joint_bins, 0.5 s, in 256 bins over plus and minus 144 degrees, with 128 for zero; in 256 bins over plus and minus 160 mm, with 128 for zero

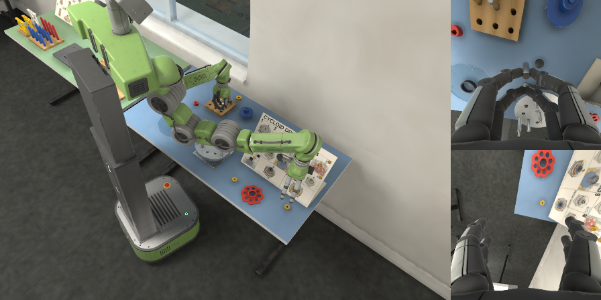R joints 57 27 64 26 113 156 26, 371 -648 345, 0 0 -100, 87 49 0, 126, tips 18 -74 147, 18 74 147, -18 74 147, -18 -74 147. L joints -24 -1 48 62 126 139 -93, 491 17 168, 1 0 -100, 46 -89 0, 7, tips 19 11 146, 18 -11 146, -18 -7 146, -18 3 146. Torso joints 754. Base. Camera -302 -1072 1462, 38 50 -78, 82 -57 4

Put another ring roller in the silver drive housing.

128 128 128 128 128 128 128 255 128 128 128 128 128 128 128 128 128 128 128 128 116 121 139 128 121 136 119 0 128 128 128 128 128 128 128 128 128 128 128 128 128 128 128 128
